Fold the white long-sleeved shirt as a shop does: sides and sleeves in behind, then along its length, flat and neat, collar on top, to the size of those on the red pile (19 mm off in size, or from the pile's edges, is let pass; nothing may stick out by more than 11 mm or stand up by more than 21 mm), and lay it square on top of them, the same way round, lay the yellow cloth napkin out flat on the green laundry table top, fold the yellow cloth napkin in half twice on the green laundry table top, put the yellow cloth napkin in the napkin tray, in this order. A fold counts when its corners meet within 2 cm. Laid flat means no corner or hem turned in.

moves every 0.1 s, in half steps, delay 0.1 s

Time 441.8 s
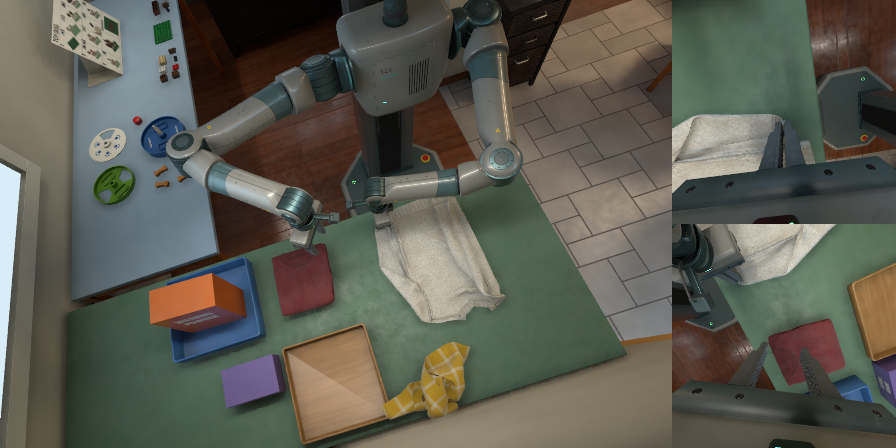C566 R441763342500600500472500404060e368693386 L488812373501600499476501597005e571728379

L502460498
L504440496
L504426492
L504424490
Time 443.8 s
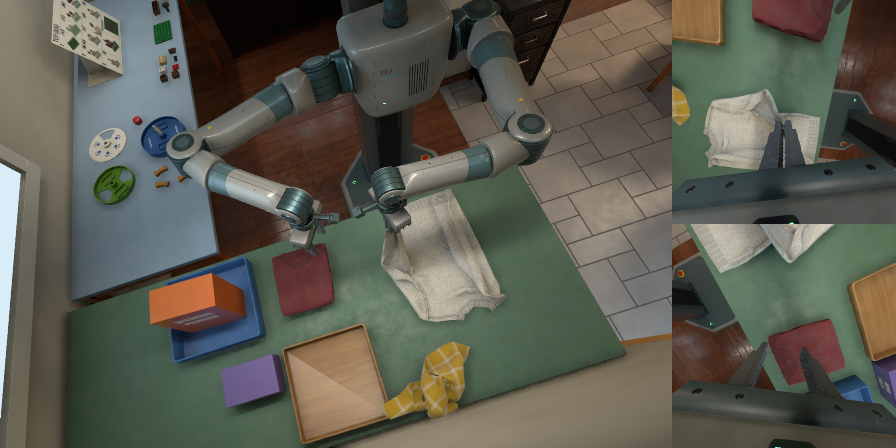C566 R441763342500600500472500404060e368693386 L497759349500600500445500584005e577696378

L528450449500472500500e494468504
L526458445500472500500
L526464443498470500500
L526466439498468500500
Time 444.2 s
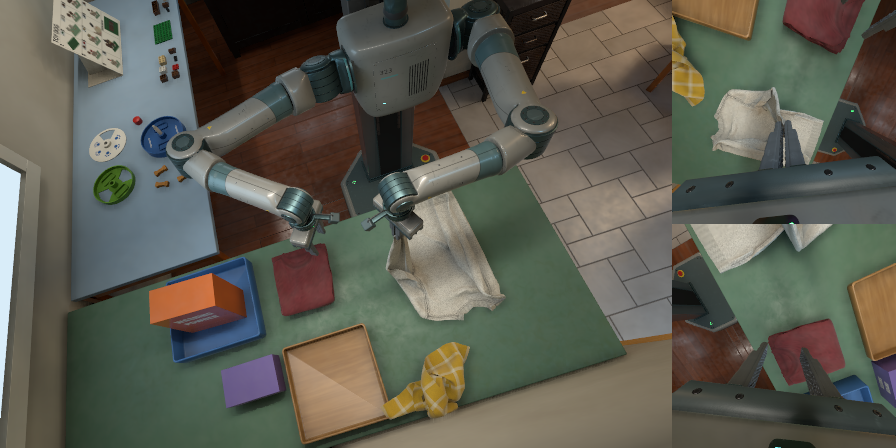C566 R441763342500600500472500404060e368693386 L502750340500600501432500573005e577691379

L528468437498468500500
L530472435498468500500
L530476435498468500500
L528480435498470500500
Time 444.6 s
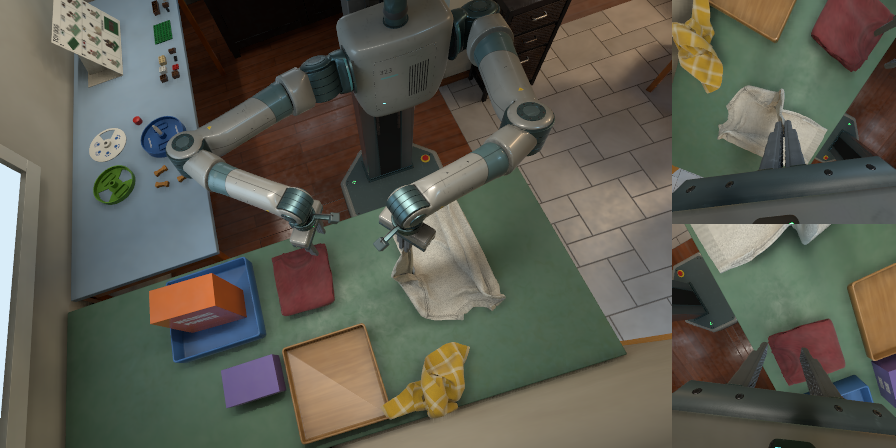C566 R441763342500600500472500404060e368693386 L506745328500600500419500559005e574688379

L524486447498476500500
L517492465498484498500
L511494482498490498500
L506496494
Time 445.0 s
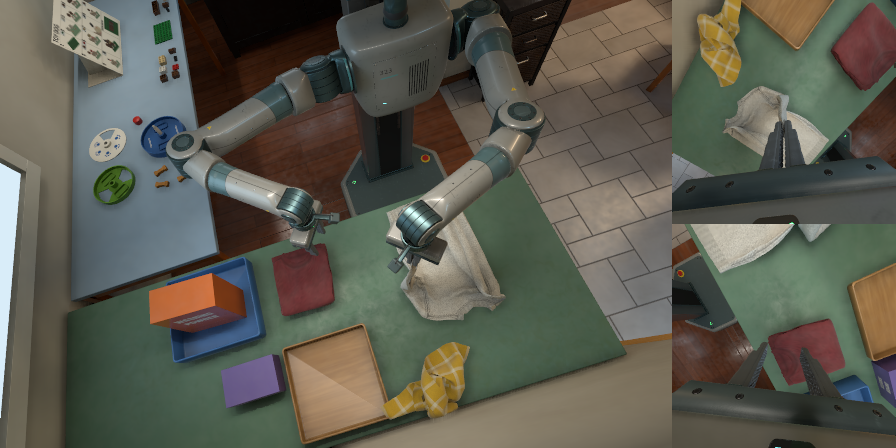C566 R441763342500600500472500404060e368693386 L510742318500600500411500546004e569688379

hold
hold
hold
hold
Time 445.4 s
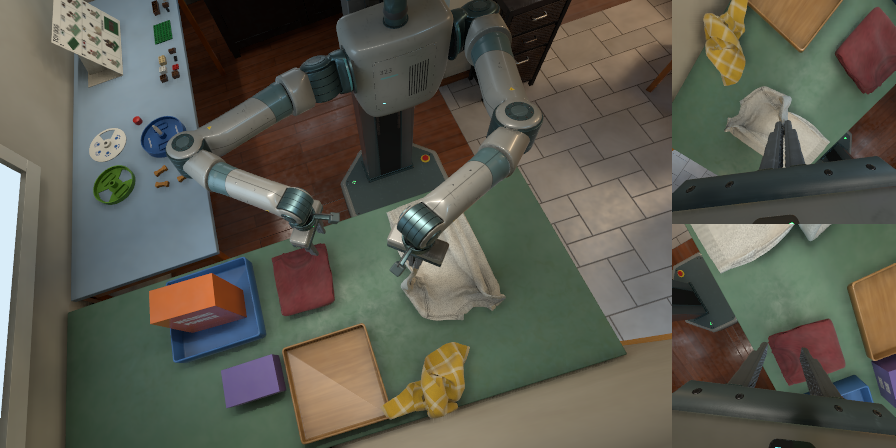C566 R441763342500600500472500404060e368693386 L511742317501600500410501544004e568687379

hold
hold
hold
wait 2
R508500510500504500503
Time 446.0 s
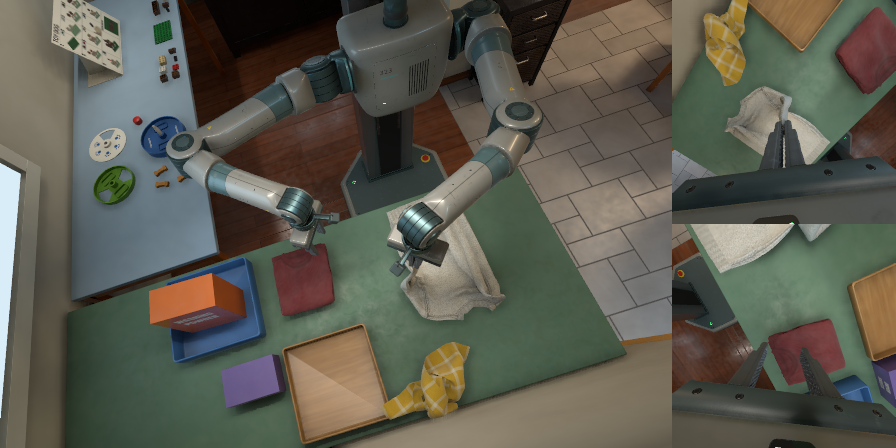C566 R441763342500600500472500404060e368693386 L511742317501600500410501544004e569687379

R515502519500508500496
R531508533500518500500
R542512546500526500497
R552518554500530500500
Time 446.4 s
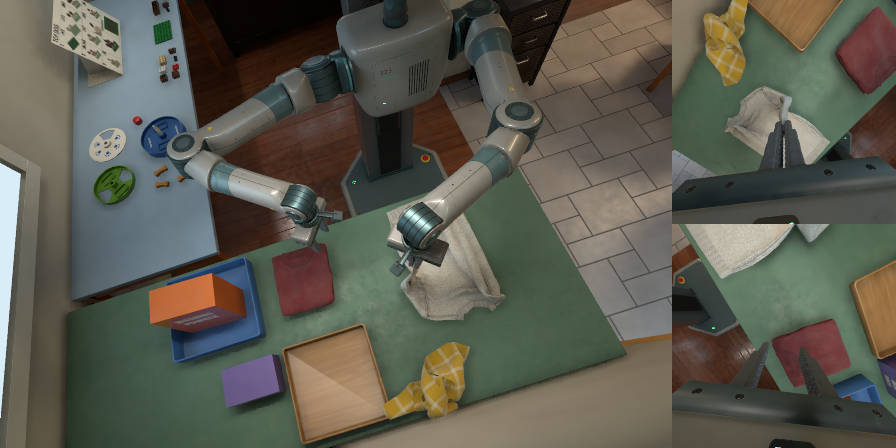C566 R444764345500600500465500406053e369693385 L511742317501600500410501544004e569687379

R558524558500532500497
R560528558500534500500e531492465
R562530558500536500497
R562530556500536498500
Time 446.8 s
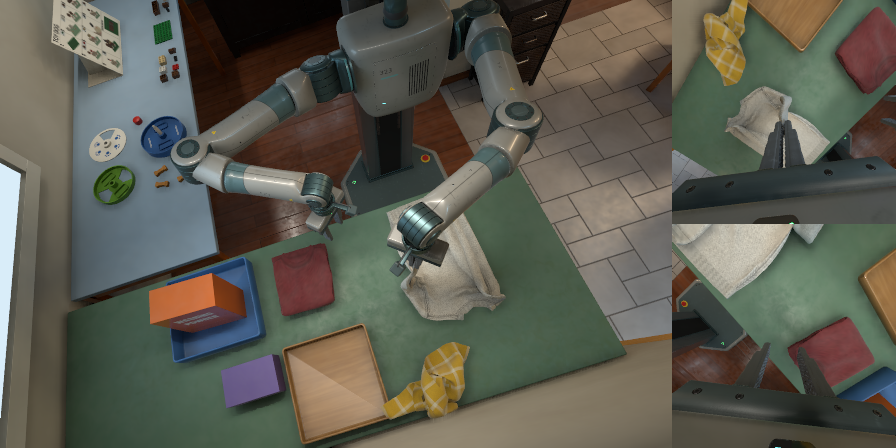C566 R454768355499600499447499415047e373693380 L511742317501600500410501544004e568687379

R564530554502534498497
R564530552502534498500
R562534550502532498500
R562534548500530500500e562502448
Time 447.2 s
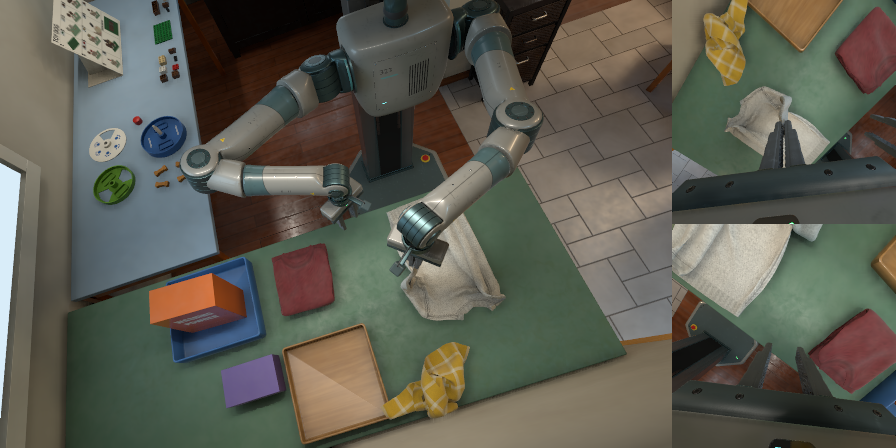C566 R465774364500600500431500428044e381692372 L511742317501600500410501544004e568687379

R562536546500528500495 Le492498500
R564538544500528500500
R564542544500528498500
R562544542500528498500
